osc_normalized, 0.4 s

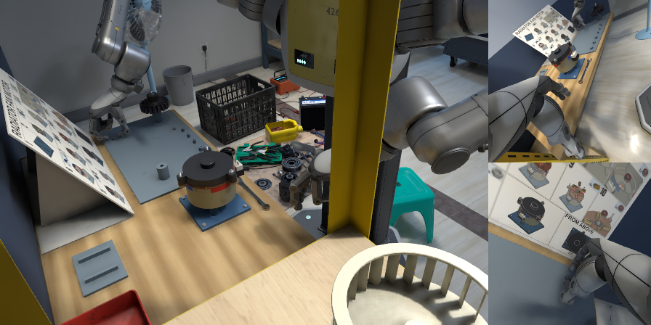R 538 -411 6, 0 0 -100, 90 -43 0, 10, tips 17 32 122, 18 70 123, 7 47 80, -11 43 71. L 428 264 68, 0 0 -100, -56 83 0, 104, tips 9 10 133, 26 -112 134, 7 -112 135, -11 -43 71. Base. Camera 901 583 553, -53 -63 -56, -72 69 -8

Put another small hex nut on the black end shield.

[0.005, 0.000, -0.019, 0.000, 0.000, 0.000, 0.81, 0.000, 0.000, 0.000, 0.000, 0.000, 0.000, 0.000, 0.000, 0.000, 0.000, 0.000, 0.000, 0.000, 0.000, 0.000, 0.000, 0.000, 0.000, -0.99, 0.000, 0.000, 0.000, 0.000, 0.000, 0.000, 0.000, 0.000, 0.000, 0.000, 0.000, 0.000, 0.000, 0.000, 0.000]
